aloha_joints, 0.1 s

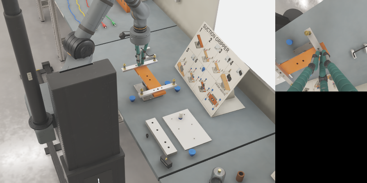R joints 28 45 34 114 -10 37 -7, 295 -406 118, 0 0 -100, 97 25 0, 12. Torso joints 849. Base. Camera -1055 227 1273, 67 -31 -67, -41 -91 0
[0.496, 0.789, 0.602, 1.983, -0.171, 0.646, -0.124, 0.09, 0.849, 0.000, 0.000, 0.000]

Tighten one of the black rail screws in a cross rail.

[0.437, 0.870, 0.616, 1.957, -0.162, 0.653, 0.305, 0.00, 0.849, 0.000, 0.000, 0.000]
